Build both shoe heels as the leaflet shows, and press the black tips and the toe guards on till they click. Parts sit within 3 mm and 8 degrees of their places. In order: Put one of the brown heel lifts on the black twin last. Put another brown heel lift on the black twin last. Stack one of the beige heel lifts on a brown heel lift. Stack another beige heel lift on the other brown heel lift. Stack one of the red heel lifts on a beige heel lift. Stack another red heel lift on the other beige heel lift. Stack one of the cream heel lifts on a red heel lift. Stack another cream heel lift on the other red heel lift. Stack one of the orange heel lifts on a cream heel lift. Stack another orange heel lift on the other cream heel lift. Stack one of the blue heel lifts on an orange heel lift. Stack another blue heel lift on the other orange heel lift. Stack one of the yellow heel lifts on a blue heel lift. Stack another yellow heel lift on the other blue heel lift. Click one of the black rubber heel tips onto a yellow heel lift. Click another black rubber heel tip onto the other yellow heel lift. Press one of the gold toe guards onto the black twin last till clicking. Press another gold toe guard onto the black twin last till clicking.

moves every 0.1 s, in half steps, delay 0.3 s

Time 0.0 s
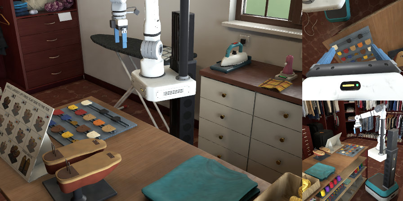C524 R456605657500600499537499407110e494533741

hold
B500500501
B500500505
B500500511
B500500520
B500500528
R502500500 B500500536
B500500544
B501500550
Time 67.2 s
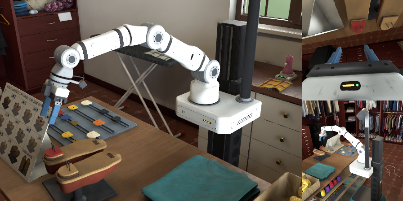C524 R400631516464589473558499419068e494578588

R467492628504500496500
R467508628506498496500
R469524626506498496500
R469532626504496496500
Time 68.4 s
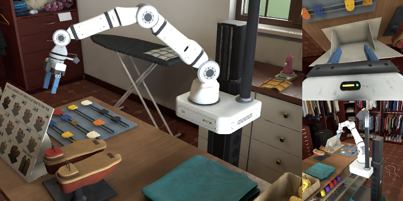C524 R381637591470592475563500423068e488564623

R472570608500496500500
R472574606
R474576606498498502500
R474578604498498502500
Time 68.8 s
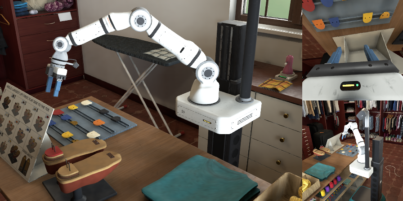C524 R376651614472592474566498425068e481570634

R474580602498498502500
R476582600
R477580593500500504500
R479574583500502506500
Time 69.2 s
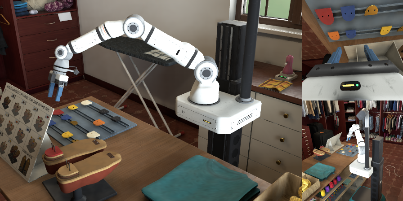C524 R370667636472592472567498426068e474580645

R484558561
R490540541500500502500
R495518518500500502500
hold
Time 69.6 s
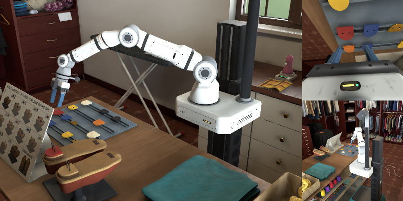C524 R365683654470591472567499426068e468593655

hold
hold
hold
R500514500
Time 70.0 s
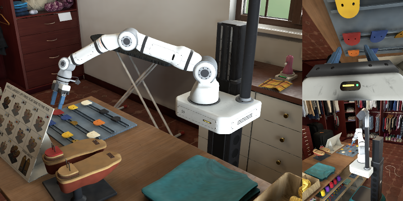C524 R364686658469591472567500426068e466598658

R500528500
R500536500
R500530500
R502524500
R500516500
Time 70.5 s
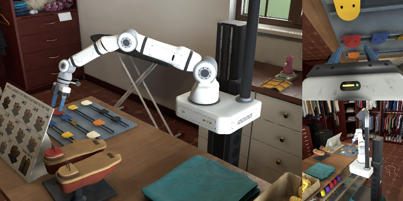C524 R364690658469591472567500426068e466600658

hold
R500502500
hold
hold
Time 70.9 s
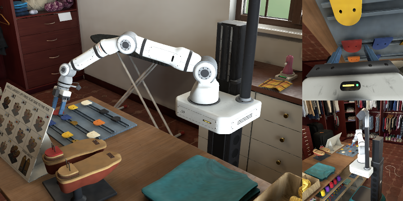C524 R364695658469591472567500426068e465602658

R500500500500500500460
R500498500500500500460
R500498500500500500460
R500498500500500500460
R500500500500500500490
R500500500500500500490
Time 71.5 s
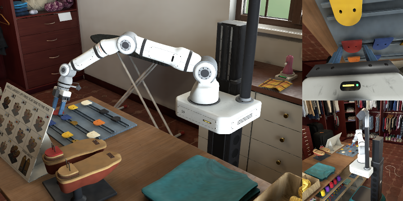C524 R364695658469591472567500426059e465603658

R502488500500500500490
R504466498
R515440479500498500500
R533424452500494500500
